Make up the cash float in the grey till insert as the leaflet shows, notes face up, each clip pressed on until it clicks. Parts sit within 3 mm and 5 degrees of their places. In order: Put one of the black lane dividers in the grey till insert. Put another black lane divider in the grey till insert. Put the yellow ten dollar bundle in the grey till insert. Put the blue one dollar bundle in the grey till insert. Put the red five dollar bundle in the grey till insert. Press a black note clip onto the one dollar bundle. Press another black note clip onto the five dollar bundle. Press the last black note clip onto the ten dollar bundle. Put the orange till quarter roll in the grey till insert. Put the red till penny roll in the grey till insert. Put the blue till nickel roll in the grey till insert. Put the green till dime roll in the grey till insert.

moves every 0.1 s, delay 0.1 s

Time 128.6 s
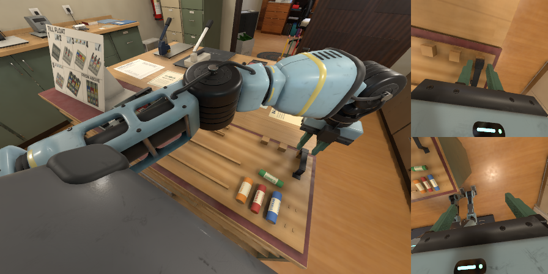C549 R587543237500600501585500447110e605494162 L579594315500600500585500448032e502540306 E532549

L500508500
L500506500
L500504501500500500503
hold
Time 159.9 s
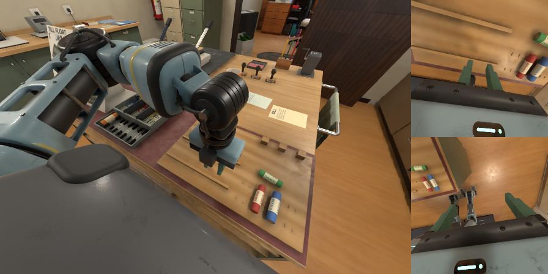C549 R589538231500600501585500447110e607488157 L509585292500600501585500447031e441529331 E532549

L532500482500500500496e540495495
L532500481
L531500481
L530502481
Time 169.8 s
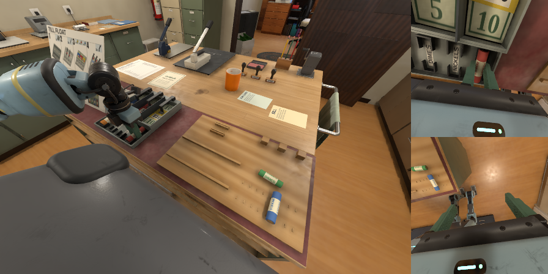C549 R589538231500600501585500447110e607488156 L436598335500600500585500447019e371542293 E532549

hold
L500501500
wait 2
L500501500500500500514
L500501500500500500508
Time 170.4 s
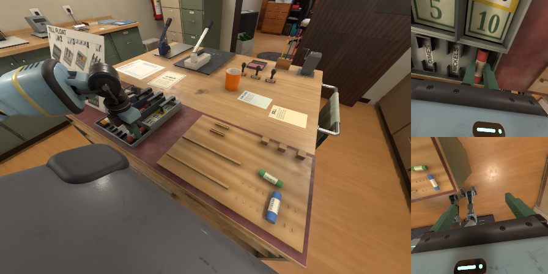C549 R589538231500600501585500447110e607488157 L436598335500600500585500447019e371542293 E532549

hold
hold
hold
hold
L500493500
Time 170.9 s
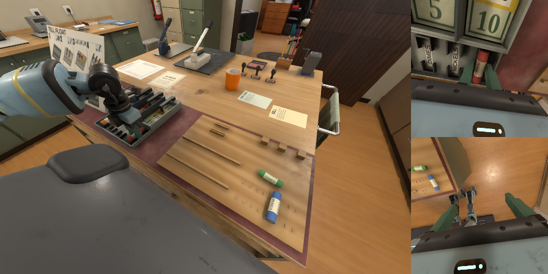C549 R589538231500600501585500447110e607488157 L436598335500600500585500447027e371542293 E532549

L500486500
L501478500
L503475499
L509479495
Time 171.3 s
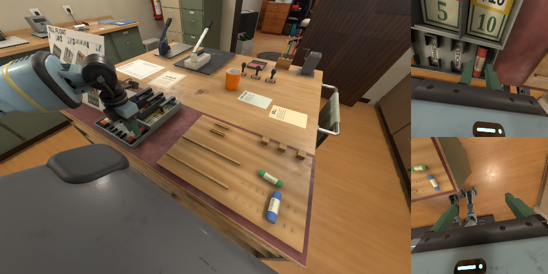C549 R589538231500600501585500447110e607488157 L436591335500600500585500447027e371541293 E532549

L517486490
L525493485
L529498483
L530500482
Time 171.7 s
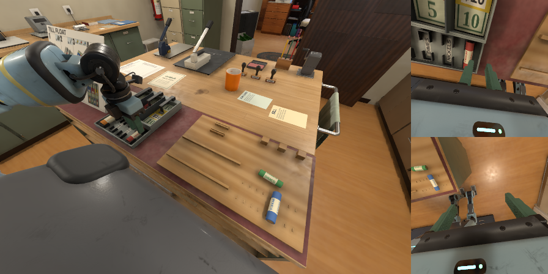C549 R589538231500600501585500447110e608488157 L444586330500600500585500447027e373540297 E532549

Re500500501 L530500482e517494520
L530499483
L530499484500500500504
L530501483
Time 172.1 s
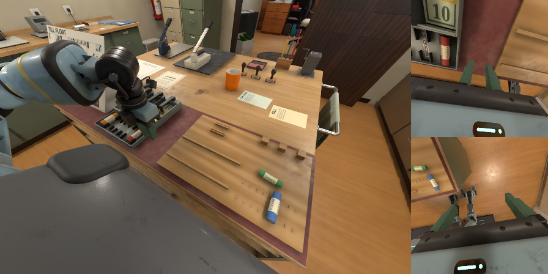C549 R589538231500600501585500447110e608488157 L457586322500600500585500448028e381538306 E532549

L531500483500500500497
L531500483
L530500482
L529500482e530491519
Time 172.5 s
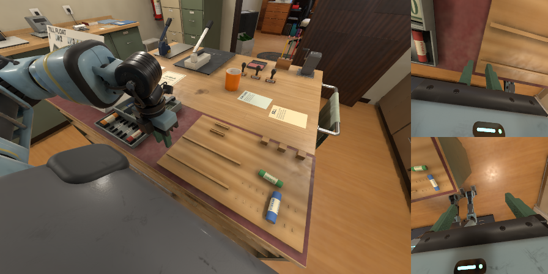C549 R589538231500600501585500447110e608488157 L471586315499600500585501448028e392536316 E532549

L530500483
L530500483
L530500483500500500504
L530499483
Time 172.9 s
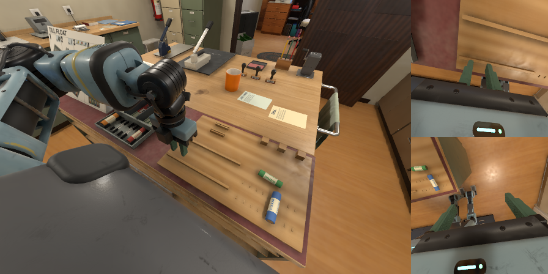C549 R590539232500600501585500447110e608488157 L483586307499600500585501448028e407534324 E532549

L531499483e539492512
L531500483499500499497
L531500483
L530500483
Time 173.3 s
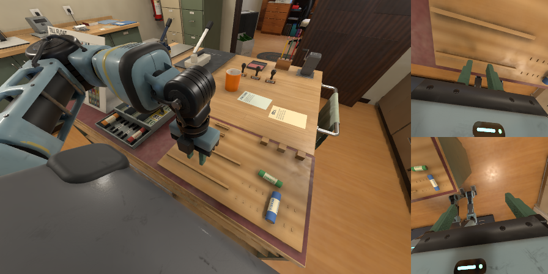C549 R589542234500600501585500448110e607492159 L495590301500600500586500448029e422534330 E532549

L530499482
L530499483e540494501
L530499483
L530500483
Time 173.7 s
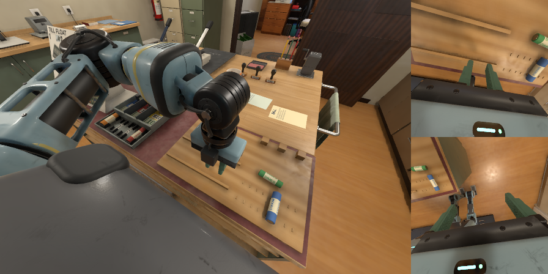C549 R589539232500600501585500447110e608488157 L510586292500600500585500448029e441529331 E532549

L531499483500500500504
L530500483
L530500483
L530500483
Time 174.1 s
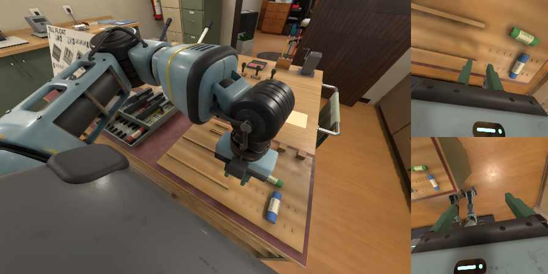C549 R587543237500600501585500447110e605494162 L520590290499600500585501448033e455533334 E532549

L530499483
L530500483e533496487
L529502484500500499503
L526506485
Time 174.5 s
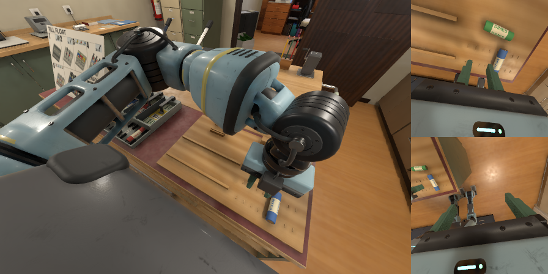C549 R589538231500600501585500447110e607488157 L536585277499600500585501448034e473527324 E532549

L522511487500500500495
L518512490
L513509492
L506505496
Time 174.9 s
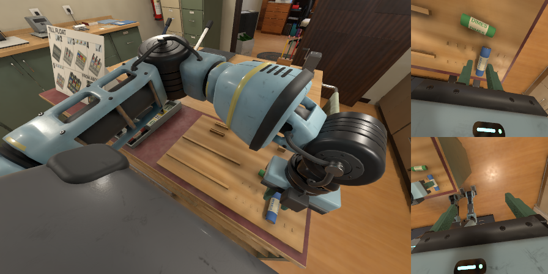C549 R589538231500600501585500447110e607488157 L545589272499600500585501448031e484529319 E532549

hold
L500500500
hold
hold
L500501500500500499503
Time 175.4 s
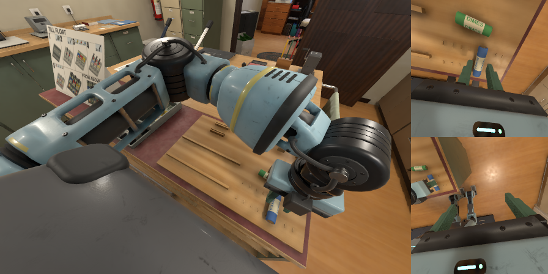C549 R589538231500600501585500447110e608488156 L546590271499600500585500448031e485530318 E532549

L500503499500500499497
L499505499
L499507499
L500508500
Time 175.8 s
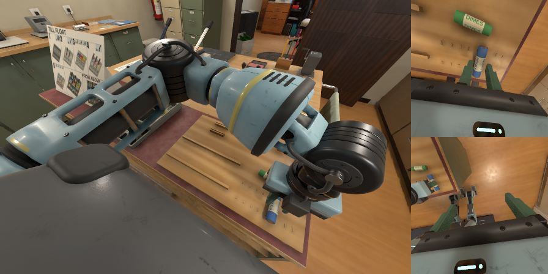C549 R589538231500600501585500447110e608488156 L546592271500600500585500448028e485530318 E532549

L500508500
L500508500
L500507499
L500506499
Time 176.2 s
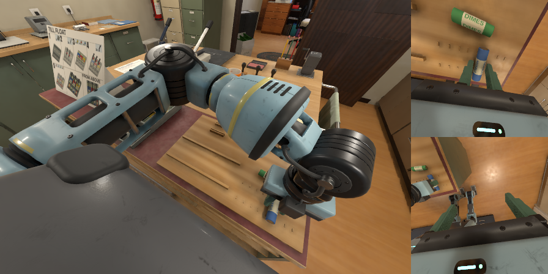C549 R589538231500600501585500447110e608488157 L546595271500600500585500448028e485532318 E532549

L500504500
hold
hold
hold
L500500500501500500472
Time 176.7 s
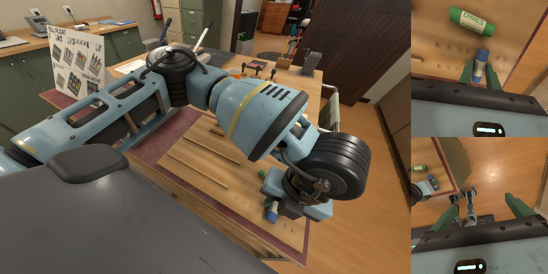C549 R589538231500600501585500447110e608488157 L546596271500600500585500448028e486533319 E532549

hold
hold
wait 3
L500494500
L500486500
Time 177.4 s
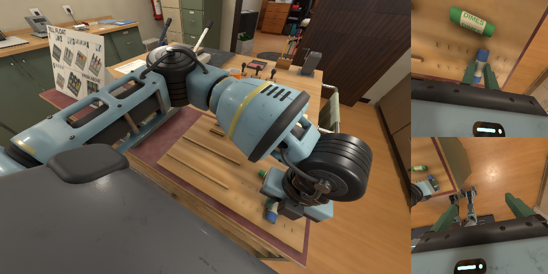C549 R589538231500600501585500447110e608488157 L546597271500600501585500448021e486533318 E532549

L499478500
L497475501
L489480506
L481488512
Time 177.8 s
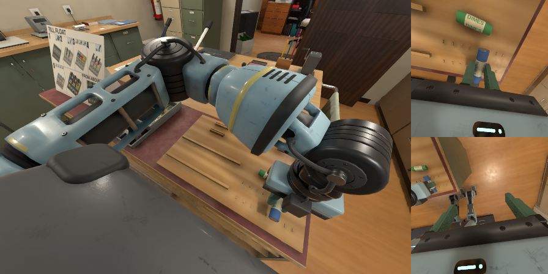C549 R589538231500600501585500447110e607488157 L545589271500600501585500448021e485529318 E532549

L474495516
L471498517
L470499517e467498514
L470499517
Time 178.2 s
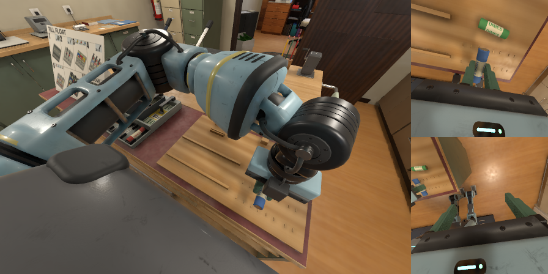C549 R587544237500600501585500447110e605494162 L532591282501600501585500448021e471533329 E532549

L469500518
L469500518
L470500517
L470500516
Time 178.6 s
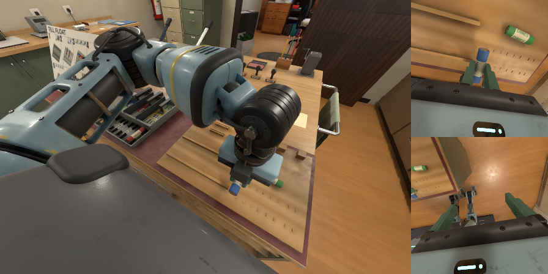C549 R587543237500600501585500447110e605494162 L519591290501600501585500448021e455533334 E532549

L470500517e462500504
L470500517
L470500518
L469500518
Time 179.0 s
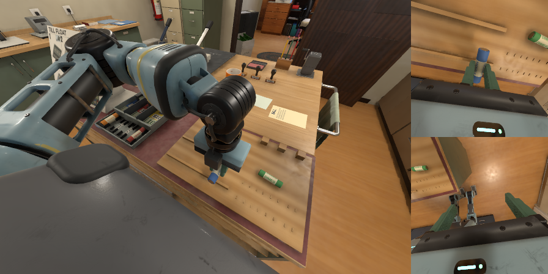C549 R589538232500600501585500447110e608488157 L509586292501600501585500448021e442529331 E532549

L469499518
L469500517
L470500517
L470499518e459502490
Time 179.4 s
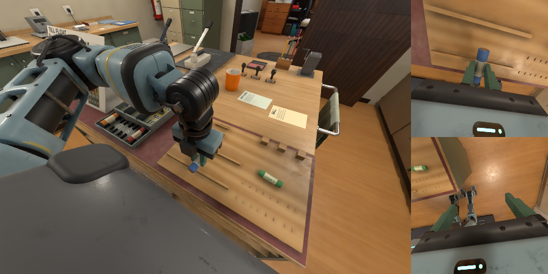C549 R589539232500600501585500447110e608489157 L495586300501600501585500448021e424532330 E532549

L470499517
L470499517
L470499517500500500500
L470500517
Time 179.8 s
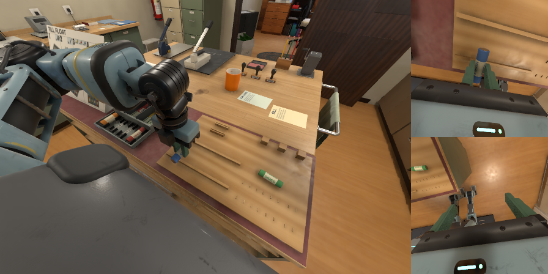C549 R589538231500600501585500447110e608488156 L482586308501600501585500448021e407533324 E532549

L470500518
L470499518
L470499517
L469500517
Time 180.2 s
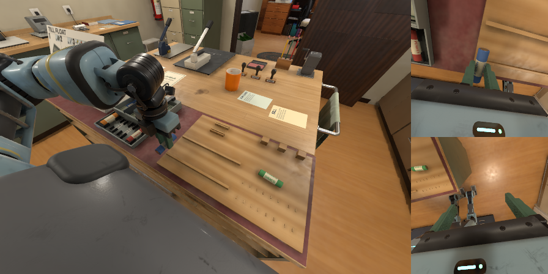C549 R589538231500600501585500447110e608488156 L469586315501600500585500448021e392536316 E532549

L469500518
L470499518
L470499518
L470500518
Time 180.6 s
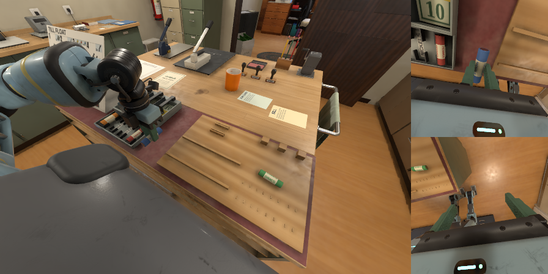C549 R589538231500600501585500447110e608488156 L456586323501600500585499448021e381539306 E532549

L470500518
L470499517
L470499518
L470500518
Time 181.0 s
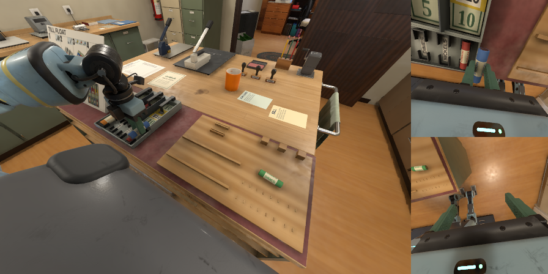C549 R589538231500600501585500447110e608488156 L443586331501600500585500448021e373540297 E532549

L470501517
L472502516
Re500500501 L476508514e495505491
L482515511
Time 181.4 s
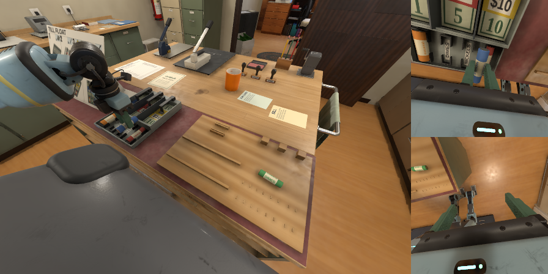C549 R589538231500600501585500447110e608488156 L430587338501600500585500448021e369541291 E532549

L489516507
L495514503
L499508501
hold
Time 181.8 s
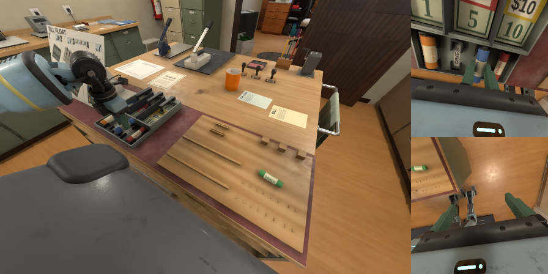C549 R589538231500600501585500447110e608488156 L425593341501600500585500448021e368543289 E532549

hold
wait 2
L499499500
hold
L499500501
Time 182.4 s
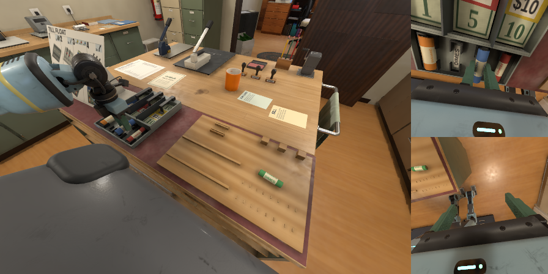C549 R589538231500600501585500447110e608488157 L424594342501600500585500448021e368543289 E532549

L499501501
L500501500
L500501499
hold
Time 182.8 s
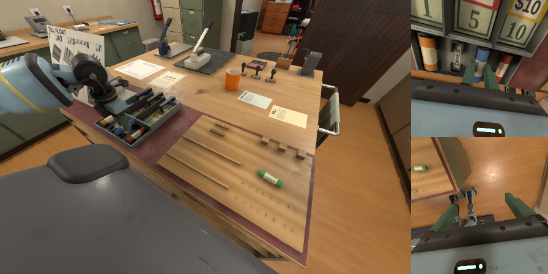C549 R589538231500600501585500447110e608488157 L424594342501600500585500448021e368543288 E532549

L500501500
hold
L500501500
hold
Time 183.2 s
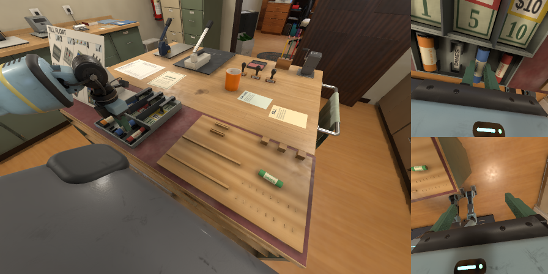C549 R589538231500600501585500447110e608488157 L424595342501600500585500448021e368543288 E532549

L500501500
hold
L500501500
hold
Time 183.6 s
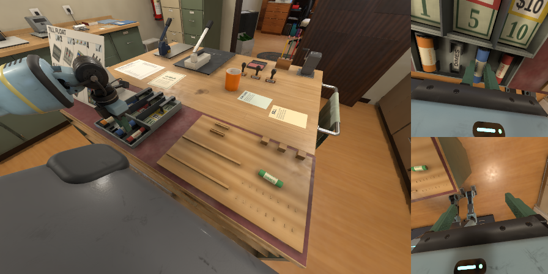C549 R589538231500600501585500447110e608488157 L424596342501600500585500448021e368543288 E532549

L500501500
hold
L500501500
hold
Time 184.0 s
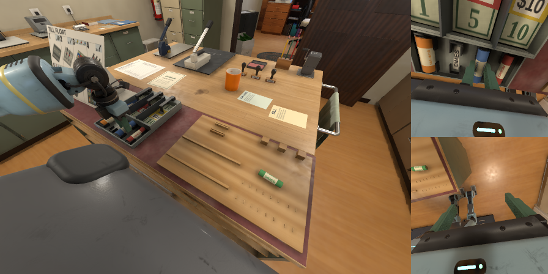C549 R589538231500600501585500447110e608488157 L424596342501600500585500448021e368543288 E532549

L500501500
hold
L500501500
hold
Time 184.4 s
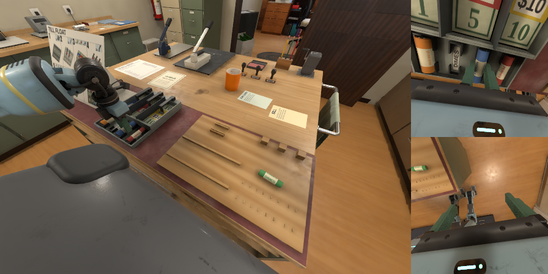C549 R589538231500600501585500447110e608488157 L424597342501600500585500448021e368543288 E532549

hold
L500500500
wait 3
L500500499
hold
L500500500
L500500500
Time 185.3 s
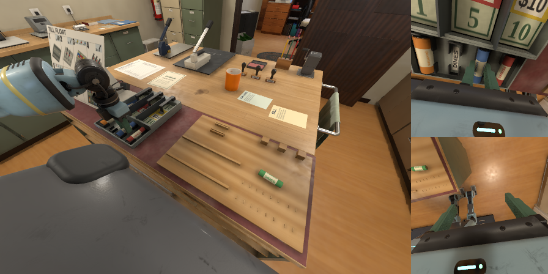C549 R589538231500600501585500447110e608488157 L424598342501600500585500448021e368543288 E532549

hold
hold
L500500500500500500515
L500500500500500500507
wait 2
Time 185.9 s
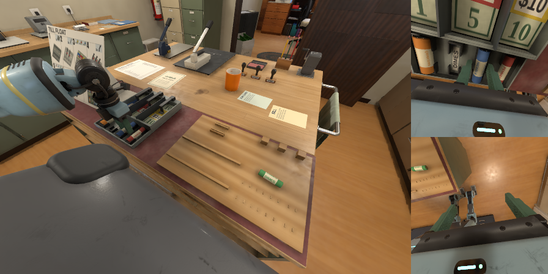C549 R589538231500600501585500447110e608488157 L424598342500600500585500448028e368543288 E532549

hold
hold
L500494500
L500486500
L501478500
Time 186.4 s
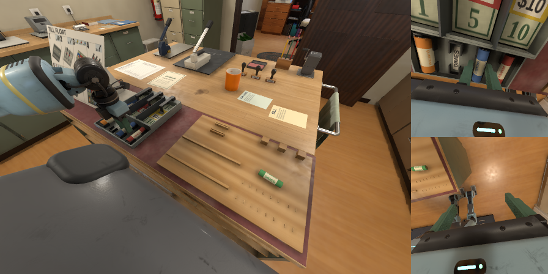C549 R589538231500600501585500447110e608488157 L424596342500600500585500448028e368543288 E532549

L503475499499499501500
L510479496499496501500
L519487493500494500500
L527494490500491500500
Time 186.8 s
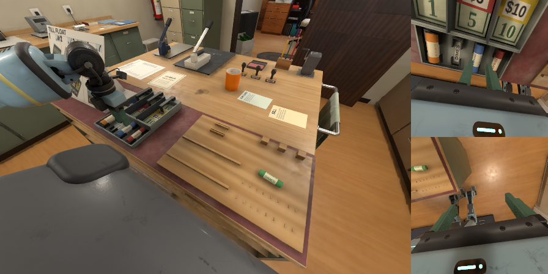C549 R589538232500600501585500447110e608488157 L427587341500600500587500451028e369542290 E532549

L531498487499489500500
L532500486500489500500
L532500487500489500500
L533500487500489500500
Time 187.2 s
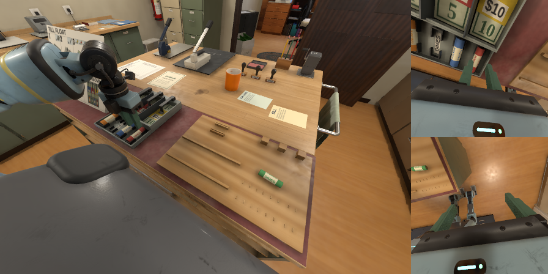C549 R589538231500600501585500447110e608488157 L440586335500600500594500465028e373541297 E532549

L533500487500489500500
Re500500501 L533500487500489500500e518493520
L533500487500488499500
L533499487500488499500
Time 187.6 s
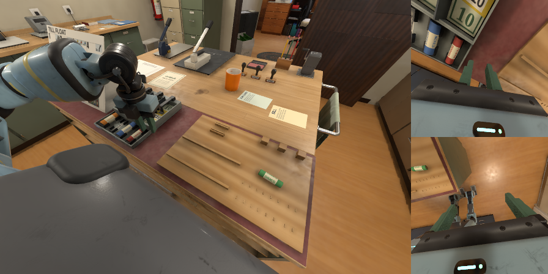C549 R589538232500600501585500447110e608488157 L454586330499600500598501481028e380539306 E532549

L533500487499489500500
L533500488500489500500
L533500488500489500500
L533500487500489500500
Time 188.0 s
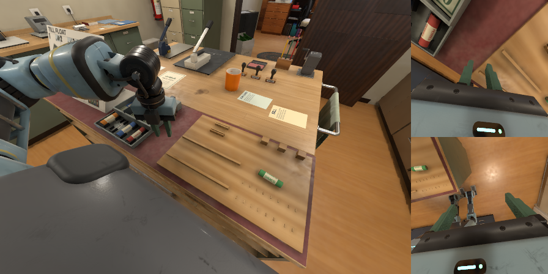C549 R589538232500600501585500447110e608488157 L469586324500600500600500499028e391536315 E532549

L532500487500489500500
L532500487500489499500e531492516
L533500487500489499500
L533499487500488500500
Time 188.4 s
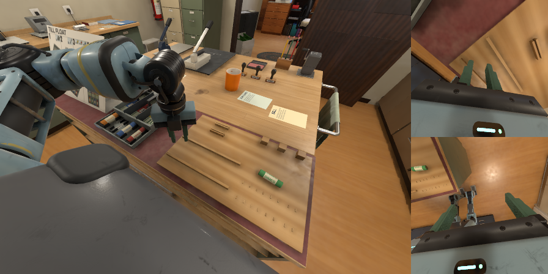C549 R589538232500600501585500447110e608488157 L483586318500600500599500515028e404534323 E532549

L532500487499488500500
L532499487500489500500
L533499487500489499500
L533500487500489499500e536493507
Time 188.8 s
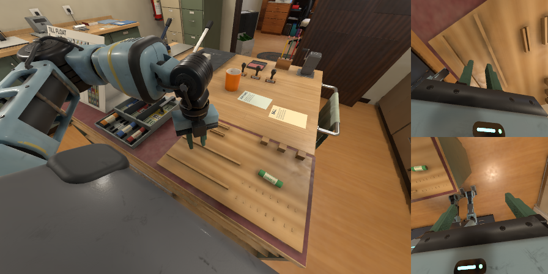C549 R589539232500600501585500447110e608489157 L497585313499600500595501532028e420532329 E532549

L532501487500489500500
L532500487500489500500
L533500487500489500500
L533500487500489500500
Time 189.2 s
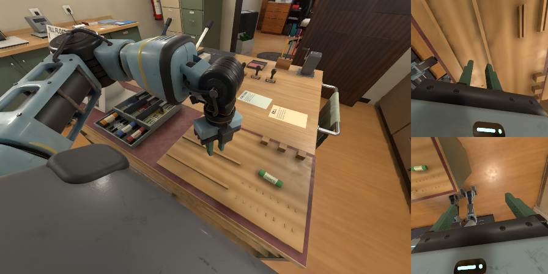C549 R589538231500600501585500447110e608488157 L511585307499600500588501548028e436529331 E532549

L533500488500489499500
L532500487500489499500
L532500487500489500500
L533499487500489500500
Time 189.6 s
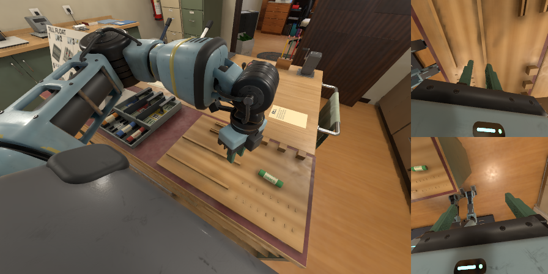C549 R587543237500600501585500447110e605494162 L522591306500600500578500562028e449534335 E532549

L533499487500489500500e534494491
L533500487500489499500
L532502487500489499500
L528507487500493500500
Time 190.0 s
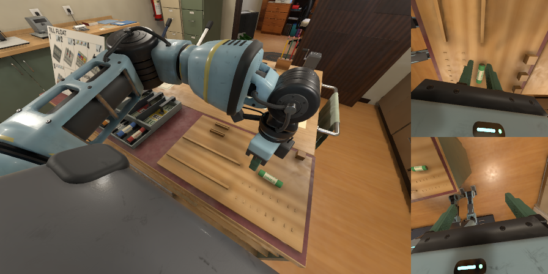C549 R589539232500600501585500447110e608489157 L540586296500600500567500574028e467527327 E532549

L524510488500497500500
L518510490
L512508493
L506505497
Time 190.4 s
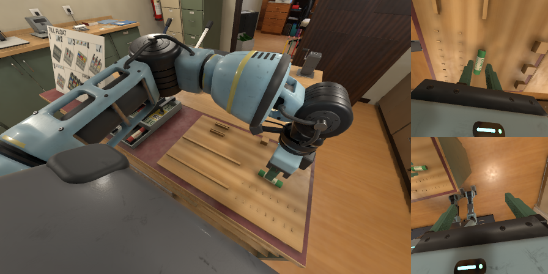C549 R589539232500600501585500447110e608489157 L549589291499600499564501577028e478529322 E532549

L502502499
hold
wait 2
L500501500500500500503
L499503500
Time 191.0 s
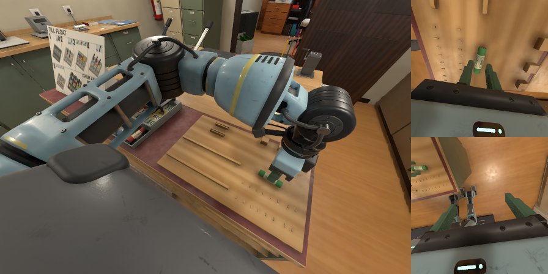C549 R589539232500600501585500447110e608489157 L550590290500600499564501577028e480530322 E532549

L499505500501500500496
L499506500
L499507500
L499507500
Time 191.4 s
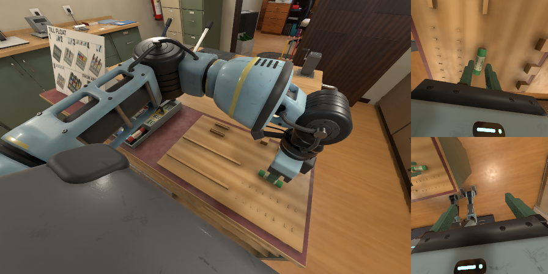C549 R589539232500600501585500447110e608489157 L550592290500600500564500577026e480531322 E532549

L499507500
L500507500
L500507501
L500506500
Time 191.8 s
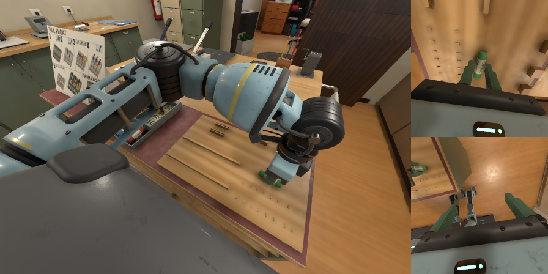C549 R589539232500600501585500447110e608489157 L550595290500600500564500577026e480532322 E532549

L500505500
L500503500
L500502500
hold
